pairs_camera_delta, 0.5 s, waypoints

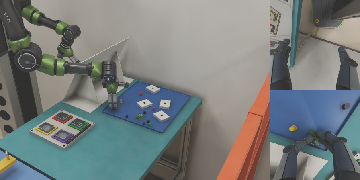R -107 76 1476, 5 88 47, -2 47 -88, 12, tips 0 -15 145, 12 15 146, -12 15 147. L -383 -119 1687, 11 88 46, -93 -8 36, 126, tips 0 75 145, 12 -74 147, -12 -74 147. Base. Camera 1695, 1 -86 -50

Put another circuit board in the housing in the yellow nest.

R: position x=+0 y=+3 z=+1 rotation rx=+0.0 ry=-0.4 rz=-0.2 grip=-12 thumb thumb_x=+0 thumb_y=+7 thumb_z=-1 index index_x=+0 index_y=-7 index_z=-1 middle middle_x=+0 middle_y=-7 middle_z=-1 | L: position x=+0 y=+0 z=+0 | base forward=+0 left=+0 turn_left=+0.0
